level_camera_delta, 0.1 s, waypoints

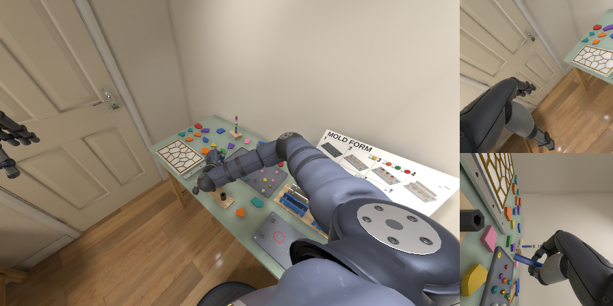R -41 551 532, 56 56 61, -55 -31 78, 1, tips 15 35 124, 16 57 125, 6 45 63, -10 42 56, -22 42 51. L -441 225 235, 0 100 0, 51 0 -86, 96, tips 15 12 123, 21 -106 124, 4 -106 125, -13 -107 122, -28 -104 102. Base. Head -31 44. Camera 664, 0 69 73, 100 0 0

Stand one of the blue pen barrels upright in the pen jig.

R452497468498491475499t501512495i502488495m500500500r500500500l501499500 L500500500 B500500500 E501500
